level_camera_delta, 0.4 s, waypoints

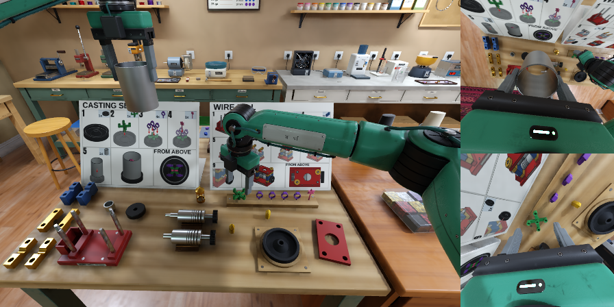R 26 424 469, 0 100 0, 69 -1 -72, 68. L -219 112 492, 0 100 1, 100 0 -9, 76. Base. Camera 1366, 0 55 83, 100 0 0

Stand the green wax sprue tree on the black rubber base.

R503540501 L500499500500500500490 B500500500
